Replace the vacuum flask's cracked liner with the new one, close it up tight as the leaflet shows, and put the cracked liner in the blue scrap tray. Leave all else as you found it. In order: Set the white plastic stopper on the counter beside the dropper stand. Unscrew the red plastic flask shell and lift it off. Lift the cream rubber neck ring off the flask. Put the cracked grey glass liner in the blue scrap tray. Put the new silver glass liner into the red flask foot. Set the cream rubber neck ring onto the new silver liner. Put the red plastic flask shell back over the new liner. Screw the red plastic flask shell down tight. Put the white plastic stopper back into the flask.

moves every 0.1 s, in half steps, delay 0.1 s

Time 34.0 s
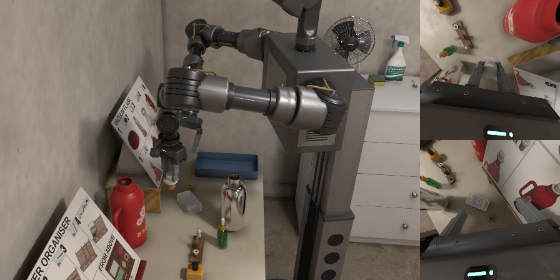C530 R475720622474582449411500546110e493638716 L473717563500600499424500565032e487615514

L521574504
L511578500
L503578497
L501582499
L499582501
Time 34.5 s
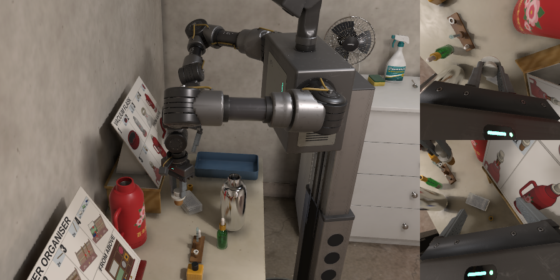C530 R475720622474582449411500546110e493638716 L477733563500600499424501565032e485626516

L497582503
L496578504e504570510
L497570503e507570501
L500558500
L500544497
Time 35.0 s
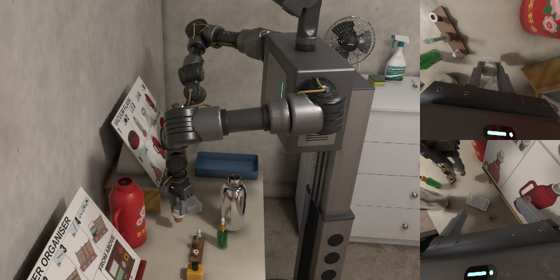C530 R475720622474582449411500546110e493638716 L477751564500600499424501565032e486642519

L500530497
L501516499
hold
hold
L500500500
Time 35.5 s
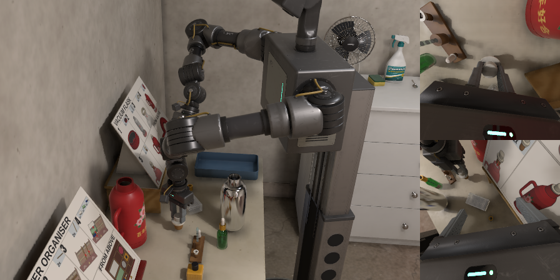C530 R475720622474582449411500546110e493638716 L477758564500600499424500565032e487648519

L500502500
L500506500
L501506499
L501506499
L501506499
L500508500
